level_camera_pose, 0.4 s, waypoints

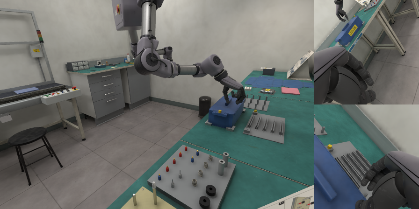R 368 294 748, 5 100 -2, 95 -5 -30, 27, tips 15 25 124, 22 68 125, 5 67 125, -11 41 65, -27 37 59. L 123 293 1470, 8 99 -7, -29 9 95, 8, tips 15 -35 124, 21 -58 125, 5 -58 125, -11 -40 66, -27 -38 59. Base. Camera 427, -2 36 93, 100 6 0
R592574437505600498595495470027t500500500i500500500m500500500r500500500l500500500 L531573617508599493471509595008t500500500i500500500m500500500r500500500l500500500 B500500500

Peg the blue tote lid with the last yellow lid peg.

R629576454505600501598495517031t500499500i500502500m500502500r500500501 L531573618508599493471509595008l499500500
